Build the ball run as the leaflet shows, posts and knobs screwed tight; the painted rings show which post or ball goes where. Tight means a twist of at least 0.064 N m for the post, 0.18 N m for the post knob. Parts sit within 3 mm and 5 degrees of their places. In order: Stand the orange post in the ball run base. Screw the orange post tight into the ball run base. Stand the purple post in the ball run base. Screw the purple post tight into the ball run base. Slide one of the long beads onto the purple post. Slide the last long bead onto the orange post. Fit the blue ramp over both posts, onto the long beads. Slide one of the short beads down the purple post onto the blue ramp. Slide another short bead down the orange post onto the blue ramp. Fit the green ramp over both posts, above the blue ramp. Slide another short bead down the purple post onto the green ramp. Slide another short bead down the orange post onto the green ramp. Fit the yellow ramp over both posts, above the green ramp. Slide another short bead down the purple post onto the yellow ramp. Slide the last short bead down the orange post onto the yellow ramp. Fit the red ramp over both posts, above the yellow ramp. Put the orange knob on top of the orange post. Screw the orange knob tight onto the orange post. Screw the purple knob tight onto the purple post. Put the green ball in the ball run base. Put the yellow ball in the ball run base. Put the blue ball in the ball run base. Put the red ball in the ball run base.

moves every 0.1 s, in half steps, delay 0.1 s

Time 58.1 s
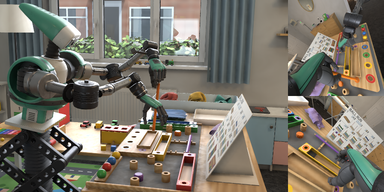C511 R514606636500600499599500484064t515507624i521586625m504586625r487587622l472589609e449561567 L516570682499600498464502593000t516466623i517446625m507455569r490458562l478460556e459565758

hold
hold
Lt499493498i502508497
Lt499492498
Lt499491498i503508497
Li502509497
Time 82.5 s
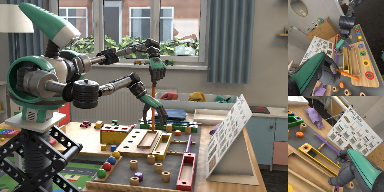C511 R514606636500600499599500484064t515507624i521586625m504586625r487587622l472589609e449561567 L515568682500600500483501598001t517465624i517443625m506455563r490457556l478459551e455542762

L503508500502542501500
L503508500502540501500
L503506502502540501500
L503508502502540501500
L503508500500540503500
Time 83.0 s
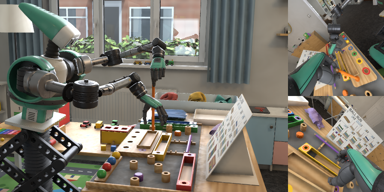C511 R514606636500600499599500484064t515507624i521586625m504586625r487587622l472589609e449561567 L515568682501600500519500598001t517465624i517443625m506455563r490457556l478459551e461543755

L503508500502530501500
L504508501500514500500
hold
hold
hold
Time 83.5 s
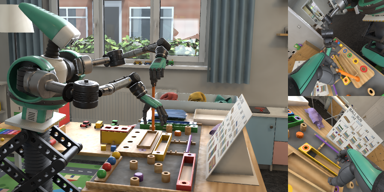C511 R514606636500600499599500484064t515507624i521586625m504586625r487587622l472589609e449561567 L515568682501600499535501594001t517465624i517443625m506455563r490457556l478459551e464543752

L503506502
hold
L505504504
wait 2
L503502502
hold
L503502500
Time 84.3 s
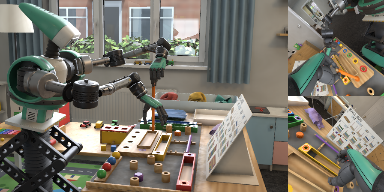C511 R514606636500600499599500484064t515507624i521586625m504586625r487587622l472589609e449561567 L515568682500600499535500594001t517465624i517443625m506455563r490457556l478459551e464543752

L503500500
hold
L503500502
L503500502
L502500501
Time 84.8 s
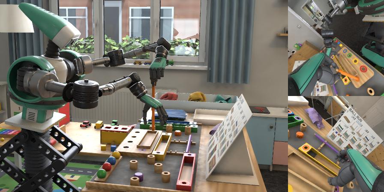C511 R514606636500600499599500484064t515507624i521586625m504586625r487587622l472589609e449560567 L515568682500600499535500594001t517465624i517443625m506455563r490457556l478459551e464543751

L502500501
L503500502
hold
hold
hold
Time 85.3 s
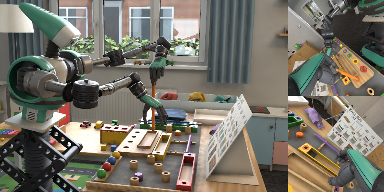C511 R514606636500600499599500484064t515507624i521586625m504586625r487587622l472589609e449561567 L515567682500600499535500594001t517465624i517443625m506455563r490457556l478459551e464543751

hold
hold
L503502502
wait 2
Ri500501500
Rt500497501i499504501m500492498r500497500
Rt500491501i497511501m500478488r500478493l501489501
Rt500485499i495512499m502462466r501462476l505463493
Rt500485498i495513497m502470460r503460453l507451469
Rm502484466r502478457l504467455
Rt500495499r501493475l502488463
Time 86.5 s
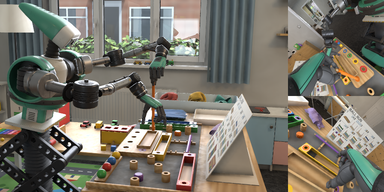C511 R514606636500600499599500484069t515491624i516602624m506546586r490542584l479541590e449561567 L515567682500600499535500594001t517465624i517443625m506455563r490457556l478459551e464543751

Ri500502500m500498493l500501481
Rm500499497r500500498l501500495
Rr500500498l501500498
Rr500500498l500500498
R503502502t500503501i500491502r500500497l500501498
R504500505506500499500t500509502i500489502r500501498 L504502501
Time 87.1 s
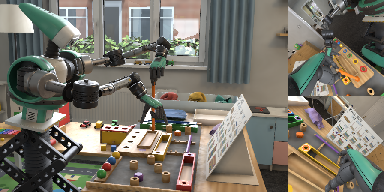C511 R514606636500600499599500484071t515488623i515605624m506543574r490539568l479538560e449561567 L515567682500600499535500594001t517465624i517443625m506455563r490457556l478459551e464543751

R501494508511500498500t500511501i500487501 L504500501
R500490513520500497500t500512500i500488500 L502496501
R501488518528500496500t500510500i500489500 L502494501
R502484521534500495500t500511500i500489500 L503492502
R502484521534500495500t500512500i500489500 L504490501
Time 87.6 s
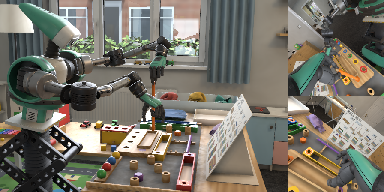C511 R514603639503599516599500484045t515504625i515585626m506543574r490540567l479539560e446563563 L515566682500600499535500594001t517465624i517443625m506455563r490457556l478459551e464542751

R502484521534500495500t500510500i500489500 L504488501
R500486523534500495500t500510500i500495500 L505486504
R500486523535500494500t500499500i500498500 L505484504
R500486520535500494500t500504499i500493499m500500499r500500498l500500499 L503482502
R499484522535500496500t500501500i500498500m500501500r500500499l501500500 L503482502
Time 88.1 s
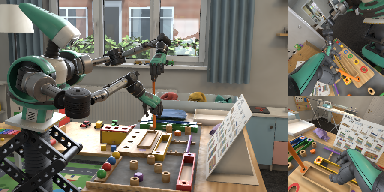C511 R514598645507590543599500484027t515517625i515574626m506543574r490540567l479539560e442568558 L515562682500600499535500594001t517465624i517443625m506455563r490457556l478459551e464541750

R500484523535500496500t500505500m500500501l501500500 L503482502
R500486523534500495500i500499500m500500501l500500501e472518474 L502484501
R500486523535500494500i500501500e472518474 L502486501e500484493
R500488523535500494500 L503488502
R501490526534500495500 L503490502
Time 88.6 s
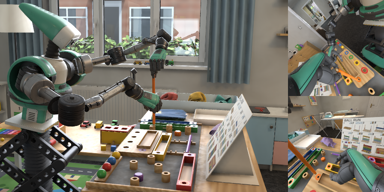C511 R513593652511572568599500484022t515521625i516571625m506543574r490540566l479539560e437573555 L515557682500600499535500594001t517465624i517443625m506455563r490457556l478459551e465539749

R502494527535500496500 L503494502
R506498529536500495500 L503496502
R506500529535500494500 L503498502
R503500530534500495500
R502498531534500495500
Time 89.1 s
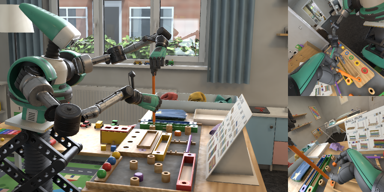C511 R513589660514544589599500484022t515521625i516572626m506543574r490540566l479539560e432586557 L515554682500600499535500594001t517465624i517443625m506455563r490457556l478459551e465537748

R503498530535500494500
R503500532535500494500
R504502531534500495500 L504502501
R504502531534502495500
R504502525528502496500
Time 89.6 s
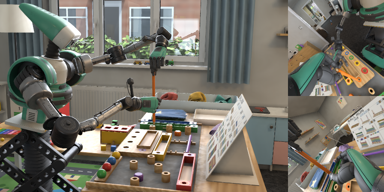C511 R513587667515517597599500485022t515521625i516572626m506543574r490540566l479539560e429597563 L515554682500600499535500594001t517465624i517443625m506455563r490457556l478459551e465537748

R503502520520500497500
R502500511514500498500
hold
R503504502
hold
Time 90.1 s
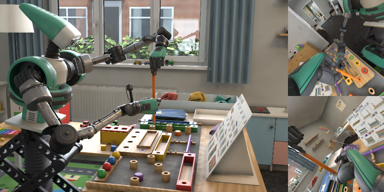C511 R513586671516500599599500484022t515521625i516572626m506543574r490540566l479539560e425606571 L515554682500600499535500594001t517465624i517443625m506455563r490457556l478459551e465537748

hold
R504502505t500501500i500499500
R504502511t500502500
R506504519t500506499i500494499m500500499r500500499l500500499
R505506526t500502500i500498500m500501500r500500501
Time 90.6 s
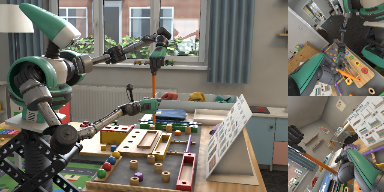C511 R514586673516500599599500484019t515523624i516570625m506543574r490540566l478539560e426606573 L515554682500600499535500594001t517465624i517443625m506455563r490457556l478459551e465537748

R506506529t500502500i500498500e499506512
R506504529t500506499i500495499m500500499r500500499l501500499e500506513
R506502529t500501500i500499500m500499500r500500499l501500500e499506514
R507504528t500505499i500495499m500500499e499508514
R507504520t499498501i499502501m500500501r500500501l500500501e497506508
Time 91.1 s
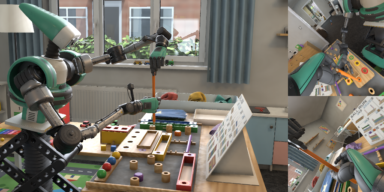C511 R515586680516500599599500484012t515528624i516566625m506543573r490540565l479539559e428608579 L515554682500600499535500594001t517465624i517443625m506455563r490457556l478459551e465537748

R506506512t500498500e496504499
Re494502495 L503502502
hold
R503502502t500499500
hold
hold
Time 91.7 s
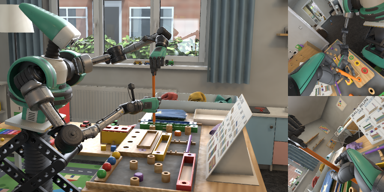C511 R515587682516500599599500484015t515526624i515568626m506543574r490540566l479539560e428608581 L515554682500600499535500594001t517465624i517443625m506455563r490457556l478459551e465537748

hold
Rt500504500i500493499
hold
hold
Rt500503500i501496500
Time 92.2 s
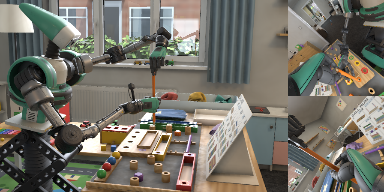C511 R515587682516500599599500484009t515529624i515563625m506543574r490540566l479539560e428608581 L515554682500600499535500594001t517465624i517443625m506455563r490457556l478459551e465537748

Rt500503500
Rt500503500i500497500
Rt500504500i500496500
Rt500504500i500496500
Rt500501500i500499500
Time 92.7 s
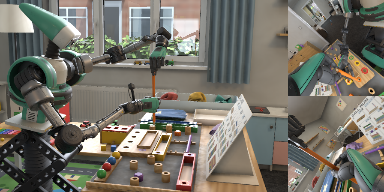C511 R515587682516500599599500484004t515532624i516558626m506543574r490540566l479539560e428608581 L515554682500600499535500594001t517465624i517443625m506455563r490457556l478459551e465537748

Rt500505498i501495498m500500499r500500499l500500499
Rt501511497i502490496m500500497r500500497l501500497
Rt501514496i502487495
Rt501513496m500500497r500500497l501501497
Rt501514496i502487496m500500497r500500497
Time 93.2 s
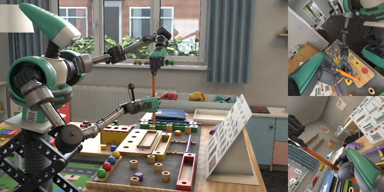C511 R515587682516500599599500484002t515534624i516557625m506544572r490540563l479539557e428608581 L515554682500600499535500594001t517465624i517443625m506455563r490457556l478459551e465537748

Rm500500497r500500497l500500498
Ri502487495m500500497r500500497l500500498
hold
Rm500500497r500501497l500501498 Lt500492498i501508497
Lt501500500i500501500
Rm500500497r500501498l500501498 Lt500501500i500499500
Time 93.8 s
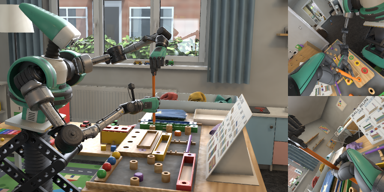C511 R515587682516500599599500484002t515534624i516557625m506544566r490541558l479540553e428608581 L515554682500600499535500594002t516466624i517443625m506455563r490457556l478459551e465537748

Lt500501500i500499500
Rm500501498r500501499l500501499 Lt500502500i500498500
Lt500502500i500498500
Lt499508500i499490500m500501504r500500503l500500502
Rm500500499r499501499 Lt499510500i499488500r500501504l500501503
Li499490500m500501508r500502507l501502506
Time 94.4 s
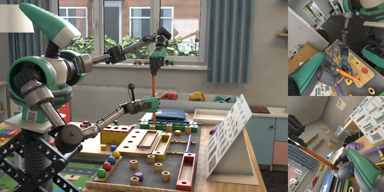C511 R515587682516500599599500484002t515534624i516557625m507545564r490542557l478542551e428608581 L515554682500600499535500594012t516472624i516435626m506456565r490458558l478459552e465537748

Li499495500m500501507l500501504
Lm500500506r500499503l500500503
Lr500500502l500500502
L503500502r500500502
L503492502500496500500m500500501
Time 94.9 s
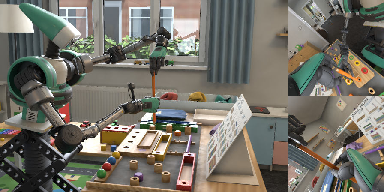C511 R515587682516500599599500484002t515534624i516557625m507545563r490542556l478542551e428608581 L515554682500600499535500594022t515479624i515428626m506457573r490459564l478460558e465537748

L504480501502490501500r500501501l500500501
L504468501502484501500r500501501
L504460501500482500500l500501501
L506456502500480500500
L505462504500482500500
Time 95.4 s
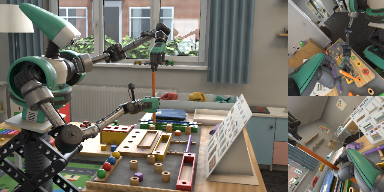C511 R515587682516500599599500484002t515534624i516557625m507545563r490542556l478542551e428608581 L515548682500600500526500597022t515479624i515428626m506457574r490460566l478461559e464535748

L503474502500488500500
L502488501500494500500
R503504502
hold
hold
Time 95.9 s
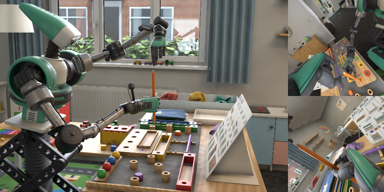C511 R515587682516500599599500484002t515534624i516557625m507545563r490542556l478542551e428608581 L515541682500600500516500599022t515479624i515428626m506457574r490460566l478461559e463532748

hold
R502502501497500498500 L503504502499498502500
R502500501490500493500
R503500502482502487500 L503504502500496500500
R503500502475500484500 L503502502500494500500e492488504
R503498502470500480500e515472466 L503502502500490500500
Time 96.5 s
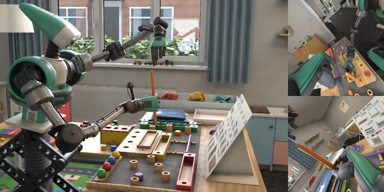C511 R515587682517508598598492484002t515534624i516557625m507545563r490542556l478542551e429608580 L515541682500600500514500599022t515479624i515428626m506457574r490460566l478461559e463532748

R503498502470500477500 L503502502500488500500
R502496504470500477500 L502500501500486500500
R499502504468500479500 L502504504500484500500
R503498502468500479500 L503502502500482500500
R503498502468500479500t502514495 L503502502500480500500
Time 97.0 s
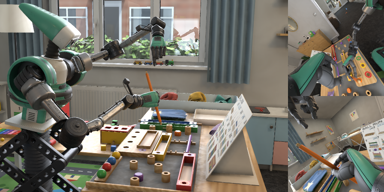C511 R515586682521531593594468490002t515534624i516557625m507545563r490542556l478542551e434601575 L515541682500600500502500600022t515479624i515428626m506457574r490460566l478461559e461531751

R502498504470500477500 L502504501500478500500
R499498504470500477500 L503504502500474500500
R500500503470500477500 L503502502497472500500
R502500504470500477500e512466477 L503502502498470499500
R502500504468500479500e513466480 L503504502500468500500
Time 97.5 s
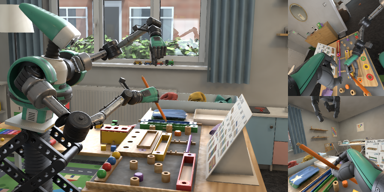C511 R515586682531552579584447503002t515534624i516557625m507545563r490542556l478542551e440592572 L515541682500600500476500597022t515479624i515428626m506457574r490460566l478461559e457531756

R501500506468500479500e510470483 L503504502500466500500
R501502506470500480500 L503504502500464500500
R501500506470500477500 L503502502500462500500
R501500506470500477500 L503502502500460500500
R501500506468500479500 L502504501500460500500
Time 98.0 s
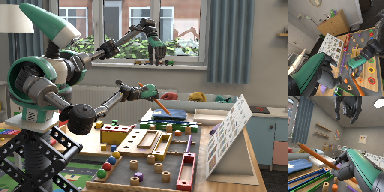C511 R515586682542564564573435518002t515534624i516557625m507545563r490542556l478542551e443586572 L515541682500600500448500586022t515479624i515428626m506457574r490460566l478461559e454530760

R501500506468500479500 L503502502500460500500
R501500506468500479500 L505502504500460500500
R501502506470500477500 L503502502500462500500
R501502506470500477500e507470490 L502502501500462500500e494478495
R499504504468500479500 L502504501500460500500e493474492
